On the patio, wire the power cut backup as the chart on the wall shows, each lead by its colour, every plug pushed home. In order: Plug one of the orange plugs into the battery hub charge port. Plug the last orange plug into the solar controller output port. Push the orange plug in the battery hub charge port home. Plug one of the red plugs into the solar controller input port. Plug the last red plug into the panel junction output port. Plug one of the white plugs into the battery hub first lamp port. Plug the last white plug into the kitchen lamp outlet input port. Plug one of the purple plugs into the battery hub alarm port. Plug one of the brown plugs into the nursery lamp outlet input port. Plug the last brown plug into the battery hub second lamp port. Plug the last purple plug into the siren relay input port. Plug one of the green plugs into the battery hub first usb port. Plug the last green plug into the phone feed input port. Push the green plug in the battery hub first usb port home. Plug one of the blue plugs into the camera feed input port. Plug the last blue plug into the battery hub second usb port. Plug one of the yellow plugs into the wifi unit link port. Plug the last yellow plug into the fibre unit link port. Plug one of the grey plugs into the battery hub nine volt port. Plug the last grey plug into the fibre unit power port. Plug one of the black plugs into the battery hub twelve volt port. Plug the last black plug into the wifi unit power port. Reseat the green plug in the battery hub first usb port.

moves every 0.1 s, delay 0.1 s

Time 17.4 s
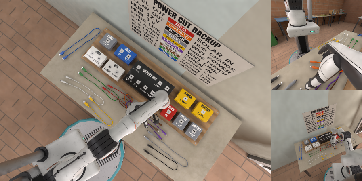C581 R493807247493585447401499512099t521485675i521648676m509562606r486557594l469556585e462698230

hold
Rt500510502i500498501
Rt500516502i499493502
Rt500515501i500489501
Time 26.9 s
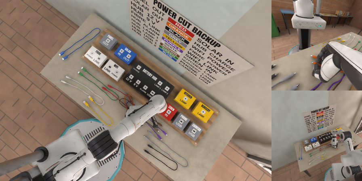C581 R493818244498591458400499501000t524552654i526578657m509561598r486557588l470557579e462698229

hold
Rm500501497r500501497l500501497
hold
Rm500502498r499502498
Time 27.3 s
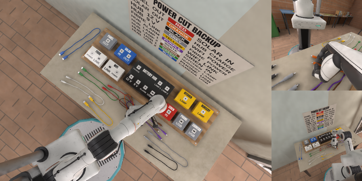C581 R493818244498591458400499501000t524551654i526578657m509562594r486558584l470558575e462698229

hold
R500503499
hold
R500502499
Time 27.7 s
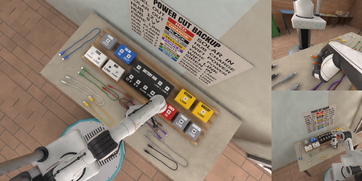C581 R493818244498591458400499501000t525552654i527578657m509564592r486559582l470558574e462698229

hold
hold
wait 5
R500500499
R499498499
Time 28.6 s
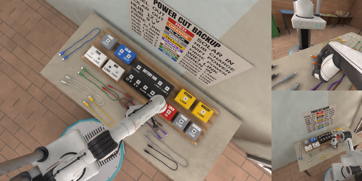C581 R493818244498591458400499501000t525552654i527578657m509564592r486559582l470558574e462698229

R499495499
R499493500
R500492501
R500492500
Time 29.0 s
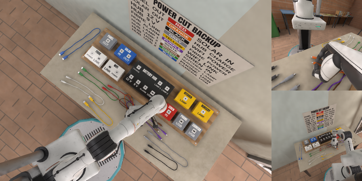C581 R493816244499591458400499501000t525552654i527578657m509564592r486559582l470558574e462696228

R500491500
R499491500
R500492500
R500492499
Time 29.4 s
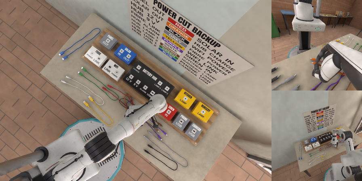C581 R493812245499591458400499501000t525552654i527578657m509564592r486559582l470558574e460694228

R500492499
R499493499
R499496500
hold
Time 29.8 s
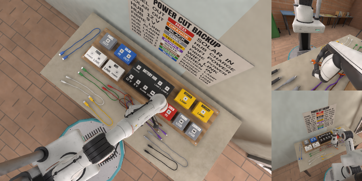C581 R493808245499591458400499501000t525552654i527578657m509564592r486559582l470558574e459692227

hold
hold
R500498499t501507497i500494497r500501500
R500495498t502511495i502491495
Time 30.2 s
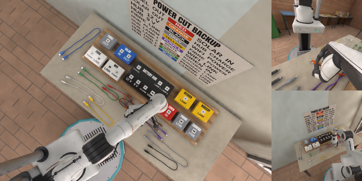C581 R493807245498591458400499501000t525552654i526578657m509564592r486559582l470558574e459692227

R500494498t502512495i502490495m500500499r500501499l500501499
R500494499m500500498r500501498
R500494500t501508496i500493496m500500498l500501499
R500494500t501505498i500495498m500500498r500501498l500500499
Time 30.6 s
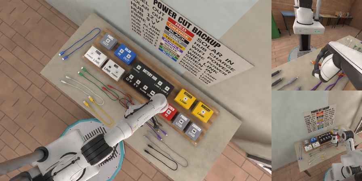C581 R493804244499591458400499501000t525552655i526578657m509564590r486560581l469559573e458691226

R500495499
R500495499
R499494500
R499495500
